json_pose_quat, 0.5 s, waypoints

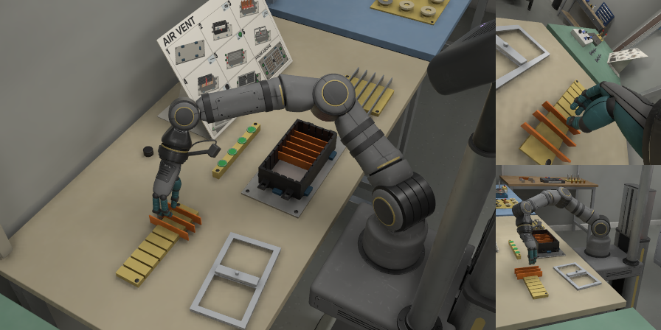R 505 220 939, -1 0 -100, -1 100 0, 12, tips 12 27 104, 20 52 105, 5 52 105. Base. Camera -81 847 1922, 37 -60 -71, -86 -51 -2
{"arm": {"position": [0.505, 0.220, 0.939], "rotation": [0.003, 0.003, -1.000, 0.002], "gripper": 0.012, "thumb": [0.012, 0.027, 0.104], "index": [0.020, 0.052, 0.105], "middle": [0.005, 0.052, 0.105]}, "base": [0.000, 0.000, 0.000]}

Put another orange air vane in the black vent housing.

{"arm": {"position": [0.511, 0.230, 0.891], "rotation": [-0.001, 0.002, -1.000, 0.001]}}
